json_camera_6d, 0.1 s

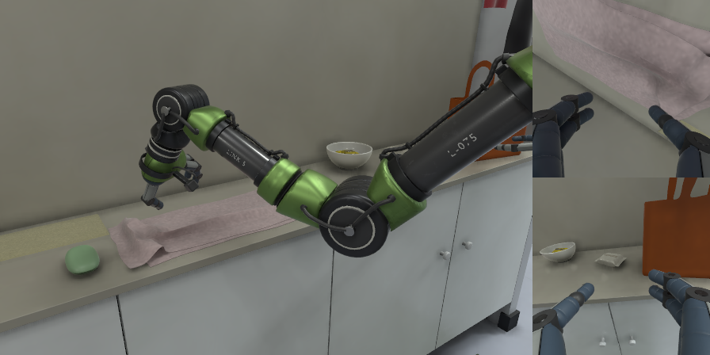R 712 -95 1168, -51 -6 86, 85 -19 49, 72, tips 0 -45 145, 12 44 147, -12 44 147. L -196 27 859, -1 46 89, -70 64 -34, 73, tips 0 46 146, 12 -45 147, -12 -44 147. Camera 436, -1 -94 -35
{"right": {"position": [0.712, -0.095, 1.168], "rotation": [-0.137, -0.980, -0.144, 0.850, -0.191, 0.490], "gripper": 0.072, "thumb": [0.000, -0.045, 0.145], "index": [0.012, 0.044, 0.147], "middle": [-0.012, 0.044, 0.147]}, "left": {"position": [-0.196, 0.027, 0.859], "rotation": [0.719, 0.620, -0.314, -0.695, 0.636, -0.336], "gripper": 0.073, "thumb": [0.000, 0.046, 0.146], "index": [0.012, -0.045, 0.147], "middle": [-0.012, -0.044, 0.147]}}

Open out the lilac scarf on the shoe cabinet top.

{"right": {"position": [0.712, -0.095, 1.168], "rotation": [-0.136, -0.980, -0.144, 0.850, -0.190, 0.491], "gripper": 0.072, "thumb": [0.000, -0.045, 0.145], "index": [0.012, 0.043, 0.147], "middle": [-0.012, 0.044, 0.147]}, "left": {"position": [-0.189, -0.020, 0.910], "rotation": [0.882, 0.471, -0.005, -0.456, 0.851, -0.261], "gripper": 0.065, "thumb": [0.000, 0.037, 0.145], "index": [0.012, -0.038, 0.147], "middle": [-0.012, -0.037, 0.147]}}
